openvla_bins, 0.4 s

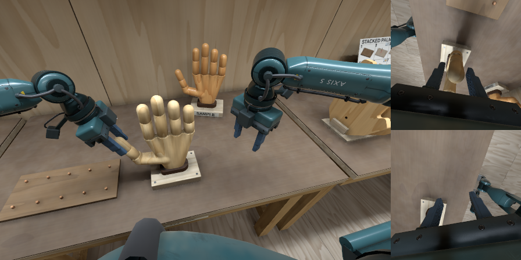R 145 27 486, 0 73 69, 63 53 -56, 56. L -209 41 494, 37 62 69, -23 -67 71, 45. Base. Camera 556, 0 -73 -69

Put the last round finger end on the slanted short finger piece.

128 128 128 128 128 128 129 111 98 95 128 128 128 104 128 128 128
